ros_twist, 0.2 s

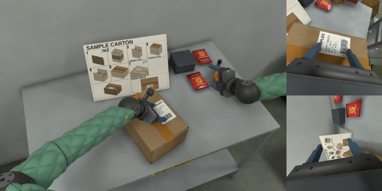R 747 -200 270, 88 4 -47, -47 -2 -88, 80. L 734 64 152, 12 -69 -71, -98 -19 1, 82. Base. Camera 184 385 1110, 55 -25 -80, -39 -92 2

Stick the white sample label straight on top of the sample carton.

right_twist: {linear: {x: 0.000, y: 0.000, z: 0.000}, angular: {x: 0.00, y: 0.00, z: 0.00}}
right_gripper: {position: 0.080}
left_twist: {linear: {x: 0.000, y: 0.000, z: -0.018}, angular: {x: 0.00, y: 0.00, z: 0.00}}
left_gripper: {position: 0.082}
cmd_vel: {linear: {x: 0.000, y: 0.000}, angular: {z: 0.00}}
